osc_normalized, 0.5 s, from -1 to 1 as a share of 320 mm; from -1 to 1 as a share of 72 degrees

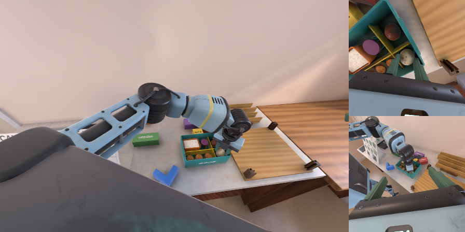R 391 -295 1245, 23 83 -50, 97 -26 0, 110. L 454 -77 934, 0 0 -100, -28 -96 0, 36. Base. Camera 93 30 1445, 68 26 -68, 36 -93 0

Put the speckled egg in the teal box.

[0.000, 0.000, 0.000, 0.000, 0.000, 0.000, -1.00, -0.001, 0.002, -0.033, 0.000, 0.000, 0.000, 0.40, 0.000, 0.000, 0.000]
